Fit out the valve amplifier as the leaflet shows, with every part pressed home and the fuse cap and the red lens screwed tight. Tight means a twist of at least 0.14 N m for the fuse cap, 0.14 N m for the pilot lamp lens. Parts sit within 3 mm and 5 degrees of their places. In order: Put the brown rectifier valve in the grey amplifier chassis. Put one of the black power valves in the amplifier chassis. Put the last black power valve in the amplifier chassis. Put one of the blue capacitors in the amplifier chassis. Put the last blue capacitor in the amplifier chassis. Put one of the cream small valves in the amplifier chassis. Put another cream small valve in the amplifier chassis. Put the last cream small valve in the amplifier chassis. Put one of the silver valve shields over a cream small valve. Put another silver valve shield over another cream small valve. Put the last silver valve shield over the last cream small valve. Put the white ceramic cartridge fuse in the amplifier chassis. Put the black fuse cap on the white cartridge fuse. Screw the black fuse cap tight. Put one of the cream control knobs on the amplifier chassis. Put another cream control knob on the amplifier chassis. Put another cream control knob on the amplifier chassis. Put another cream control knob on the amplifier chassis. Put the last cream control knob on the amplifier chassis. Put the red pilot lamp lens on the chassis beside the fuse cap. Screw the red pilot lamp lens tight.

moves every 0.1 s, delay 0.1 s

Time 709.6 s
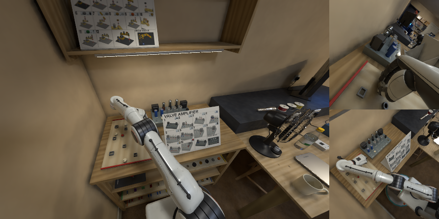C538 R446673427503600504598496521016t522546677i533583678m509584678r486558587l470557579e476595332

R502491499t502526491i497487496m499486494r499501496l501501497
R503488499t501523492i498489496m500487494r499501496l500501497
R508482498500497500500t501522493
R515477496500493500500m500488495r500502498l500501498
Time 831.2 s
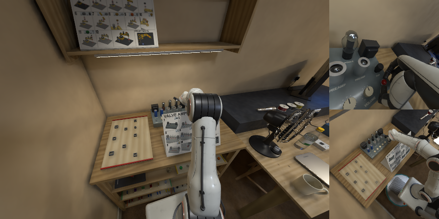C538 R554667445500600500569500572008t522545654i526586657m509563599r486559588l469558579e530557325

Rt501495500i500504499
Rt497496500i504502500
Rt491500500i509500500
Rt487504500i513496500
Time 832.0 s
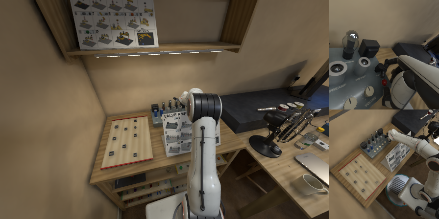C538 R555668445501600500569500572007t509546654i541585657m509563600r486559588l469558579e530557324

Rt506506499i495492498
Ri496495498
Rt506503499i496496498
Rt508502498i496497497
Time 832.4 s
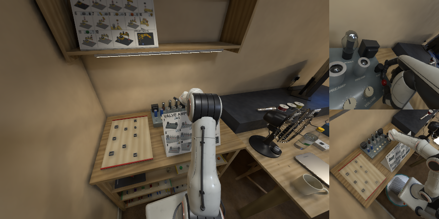C538 R554667445500600500569500572001t510550654i538582657m509563600r486559588l469558579e530557325

Rt510502498i495497497
Rt510502498i494497497
Rt510503498i494496497
Rt509504498i494496498
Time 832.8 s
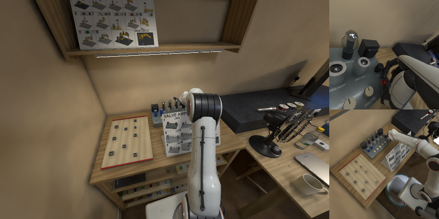C538 R554667445500600500569500572005t516547654i533585657m509563600r486559588l469558579e530557325

Rt509505498i496495498
Rt505499500i497500500
Rt503497500i499502499
Rt502495500i500504499
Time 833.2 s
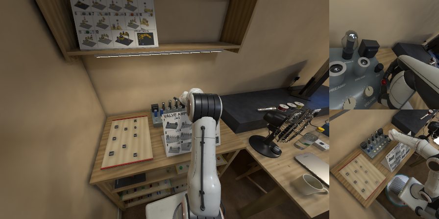C538 R554667445500600500569500572008t523545654i526586657m509563600r486559588l469558579e530557325

Rt499496500i502503499
Rt493498500i507501500
Rt487502500i511498500
R500499499t486505500i513495500
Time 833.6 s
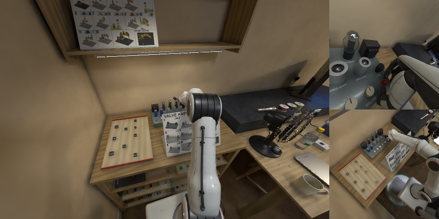C538 R555667444500600500569500572014t522541654i528590656m509563600r486559588l469558579e531557324

Rt491506500i508494500
Rt498507500i502494500
Rt503508499i497492498
Rt505508499i495491498
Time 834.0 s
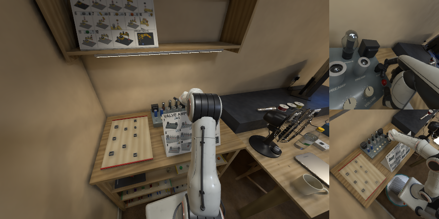C538 R554668445500600500569500572006t509547654i541585657m509563600r486559588l469558579e530557325

Rt505505499i496494498
Rt506504499
R499500499500500500500t507503498i496497497
Rt509502498i495497497
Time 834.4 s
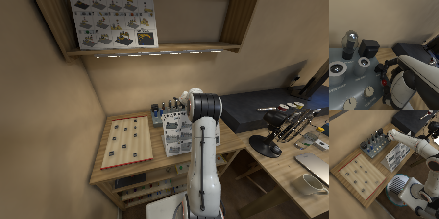C538 R554667445500600500569500572001t510550654i538582657m509563600r486559588l469558579e530557325

Rt510502498i494497497
Rt510503498i494496498
Rt510504498i494496498
R498499499t509504498i495495498
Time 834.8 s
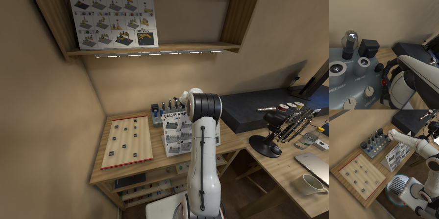C538 R554667445500600500569500572006t517546654i532585657m509563600r486559588l469558579e530557325

Ri496495497
Rt503498500i498501499
Rt502495500i500504499
Rt500495500
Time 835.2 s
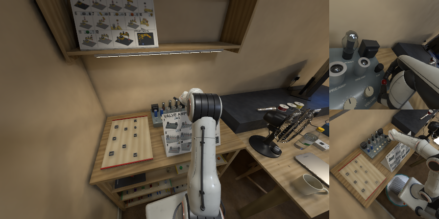C538 R554667445500600500569500572008t524545653i525587657m509563600r486559588l469558579e530557325

Rt496497501i505502500
R500499499t490501500i510499500
Rt486504500i513496500
Rt488506500i511494500
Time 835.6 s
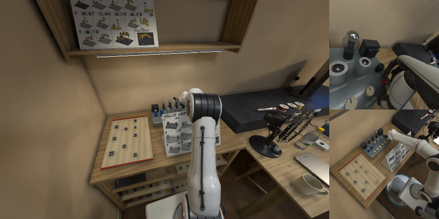C538 R555668444500600500569500572014t520541654i531590657m509563600r486559588l469558579e531557324

Rt494506500i504494500
Rt501507499i498493498
Rt505508498i495491497
Rt506506499
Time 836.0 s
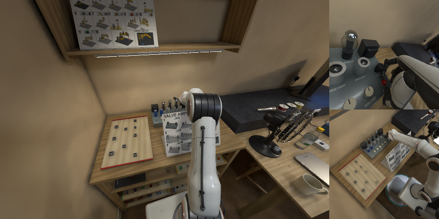C538 R554668445500600500570500572003t509548654i540584657m509563600r486559588l469558579e530557325

Rt506504499i497495498
Rt507503499i496496498
Rt508502499i495497498
Rt509502498i494497497
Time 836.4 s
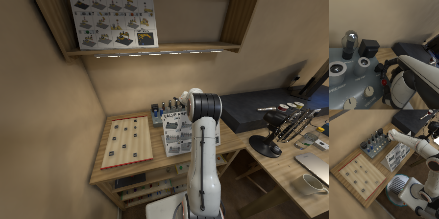C538 R554667445500600500569500572001t511550654i538582656m509563600r486559588l469558579e530557325

Rt510503498i494497497
Rt510503498i494496498
Rt509504498i494495498
Rt508504498
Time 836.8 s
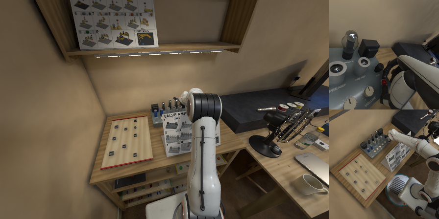C538 R554667445500600500569500572006t518547654i530586657m509563600r486559588l469558579e530557325

Rt504499500i497500499
Rt502496500i499503499
Rt501495500i500504499
Rt498496500i503503499
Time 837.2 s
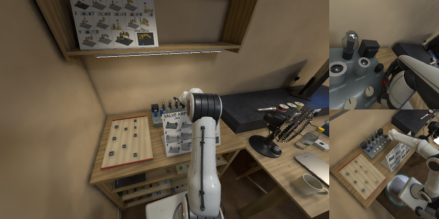C538 R554667445500600500569500572009t524544654i525588657m509563600r486559588l469558579e530557325

Rt492499500i508500500
Rt487503500i512497500
Rt487506500i513494500
Rt492506500i507494500
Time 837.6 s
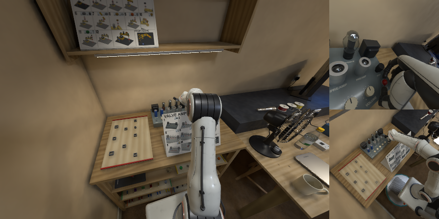C538 R554668445500600500569500572014t519541654i531590656m509563600r486559588l469558579e530557325

Rt499507499i501493499
Rt504507499i496492498
Rt505507499i495491498
Rt505504500i496495499
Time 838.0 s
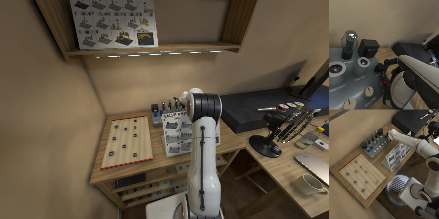C538 R554668445500600500570500572001t510550653i539582656m509563600r486559588l469558579e530557325

Rt506503499i496496498
Rt508502498i496497497
Rt509502498i495497497
Rt510502498i494497497
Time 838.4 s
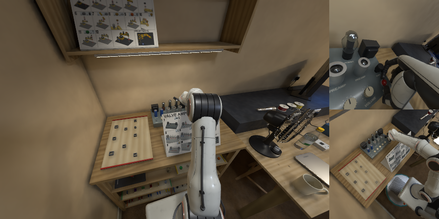C538 R554667445500600500569500572002t511549654i536583657m509563600r486559588l469558579e530557325

Rt510503498i493496497
Rt510503498i494496497
Rt508504498i495495497
Rt507505499i498495498
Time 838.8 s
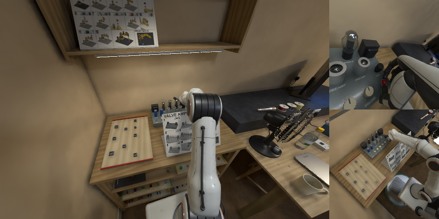C538 R554667445500600500569500572007t520546654i528586657m509563600r486559588l469558579e530557325

Rt503497501i499501500
Rt502495501i500504500
Rt500495500i501504499
Rt494497500i506502500
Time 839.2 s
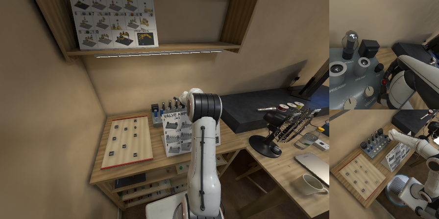C538 R554667445500600500569500572011t524544654i525588657m509563600r486559588l469558579e530557325

R500499499t489501500i511498500
Rt486505500i513495500
Rt489506500i509494500
Rt496507499i503494499
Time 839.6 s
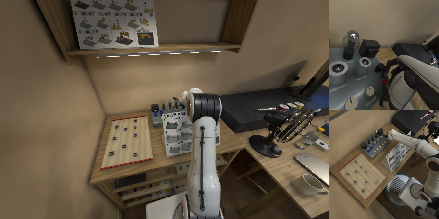C538 R554668445500600500569500572011t514543654i536588656m509563600r486559588l469558579e530557325

Rt502507499i498493498
Rt505508499i495491498
Rt506505499
hold
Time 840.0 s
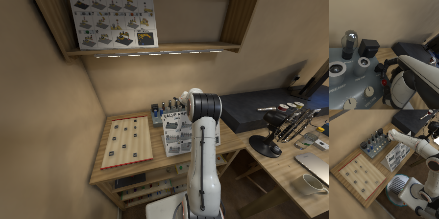C538 R554668445500600500570500572001t510550654i538581656m509563600r486559588l469558579e530557325

Ri497496498
Rt506503498
Rt507503498i497496497
Ri497496497
